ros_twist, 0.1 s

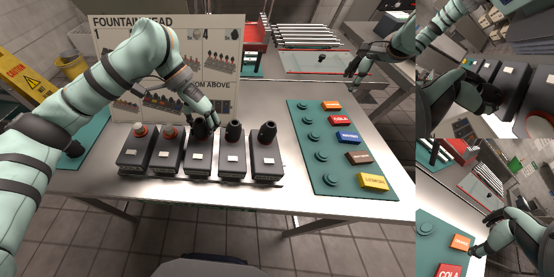R 679 -371 115, 0 0 -100, 96 -26 0, 59, tips 13 3 105, 18 75 105, 4 75 105. L 491 55 90, -1 0 -100, 40 92 0, 36, tips 13 -14 105, 19 -64 106, 3 -61 106. Base. Head 5 37. Camera 227 7 404, 59 7 -81, 9 -100 -3

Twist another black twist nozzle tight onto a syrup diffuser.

right_twist: {linear: {x: 0.000, y: 0.000, z: 0.000}, angular: {x: 0.00, y: 0.00, z: 0.00}}
right_gripper: {position: 0.059}
right_thumb: {thumb_x: 0.000, thumb_y: 0.000, thumb_z: 0.000}
right_index: {index_x: 0.000, index_y: 0.000, index_z: 0.000}
right_middle: {middle_x: 0.000, middle_y: 0.000, middle_z: 0.000}
left_twist: {linear: {x: -0.007, y: 0.000, z: 0.003}, angular: {x: 0.01, y: 0.01, z: 0.57}}
left_gripper: {position: 0.051}
left_thumb: {thumb_x: 0.000, thumb_y: 0.050, thumb_z: 0.000}
left_index: {index_x: -0.005, index_y: -0.056, index_z: 0.000}
left_middle: {middle_x: 0.001, middle_y: -0.062, middle_z: 0.000}
cmd_vel: {linear: {x: 0.000, y: 0.000}, angular: {z: 0.00}}
head: {pan: 0.00, tilt: 0.00}
